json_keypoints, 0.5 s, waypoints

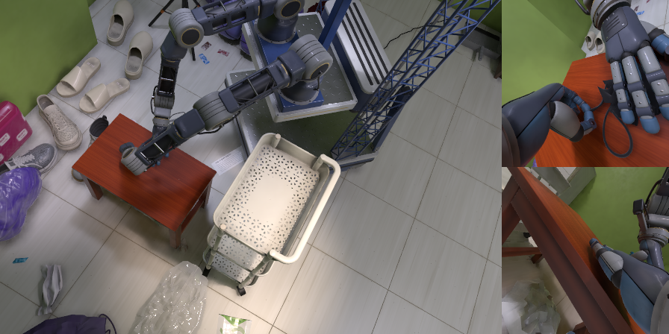R 702 141 309, 9 35 -93, 40 84 35, 25, tips 46 87 62, 22 120 82, 4 129 85, -15 123 80. L 813 158 352, 0 0 -100, -23 97 0, 0, tips 14 -32 90, 16 -43 92, 6 -37 59, -8 -34 52. Camera 794 878 1842, -25 -35 -90, -95 28 16
{"right": {"points": [691.0, 99.5, 420.9, 693.3, 122.0, 301.0, 711.4, 159.9, 316.8], "thumb": [46.3, 87.1, 62.3], "index": [22.5, 119.9, 81.7], "middle": [4.1, 129.2, 84.9], "ring": [-15.0, 123.5, 79.9]}, "left": {"points": [814.0, 158.0, 471.8, 811.2, 167.8, 351.8, 815.7, 148.3, 351.8], "thumb": [14.5, -32.2, 90.2], "index": [16.0, -42.6, 91.7], "middle": [5.7, -36.7, 58.6], "ring": [-8.3, -34.0, 51.9]}}

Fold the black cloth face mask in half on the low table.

{"right": {"points": [690.2, 100.3, 415.9, 693.1, 126.2, 297.8, 705.4, 151.6, 307.5], "thumb": [46.3, 87.0, 62.3], "index": [21.4, 117.8, 84.3], "middle": [3.0, 122.2, 92.9], "ring": [-14.0, 115.5, 87.9]}, "left": {"points": [822.2, 179.7, 477.6, 819.6, 189.2, 357.6, 825.4, 170.0, 357.6], "thumb": [15.5, -36.7, 88.2], "index": [17.0, -38.2, 89.2], "middle": [5.7, -36.8, 55.1], "ring": [-8.4, -34.9, 49.4]}}
